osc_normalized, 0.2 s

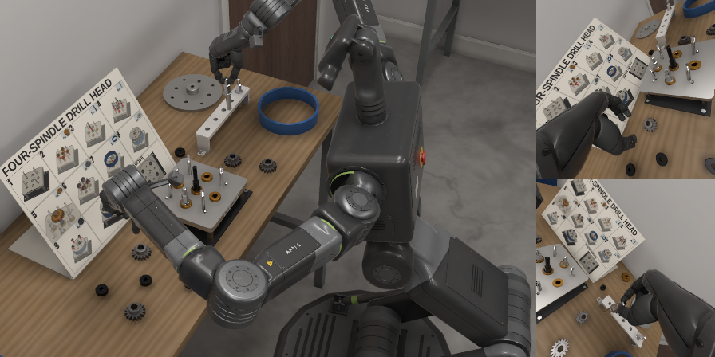R 416 -140 249, 0 -1 -100, 99 10 0, 0, tips 15 37 124, 16 57 125, 7 45 63, -10 42 56, -22 42 51. L 518 260 142, 0 0 -100, -57 82 0, 34, tips 15 -22 124, 24 -71 125, 6 -71 125, -10 -40 66, -21 -39 60. Camera -45 1357 1391, 17 -71 -68, -97 -23 0

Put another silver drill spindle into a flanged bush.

[-0.040, 0.242, 0.025, 0.012, 0.004, 0.012, 1.00, 0.000, 0.000, 0.000, 0.000, 0.000, 0.000, 0.000, 0.000, 0.000, 0.000, 0.000, 0.000, 0.000, 0.000, 0.000, 0.000, 0.000, 0.000, 0.000, 0.000, 0.000, 0.28, 0.000, 0.000, 0.000, 0.000, 0.000, 0.000, 0.000, 0.000, 0.000, 0.000, 0.000, 0.000, 0.000, 0.000, 0.000]
